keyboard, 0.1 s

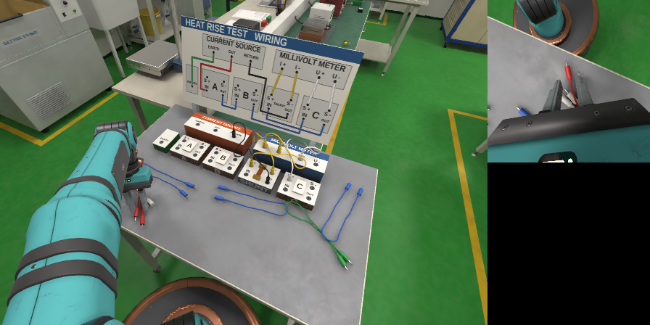R -308 633 357, 7 92 -39, -98 0 -19, 26. Camera 1484, 1 76 65, 100 -2 0

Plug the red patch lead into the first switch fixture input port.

> d1
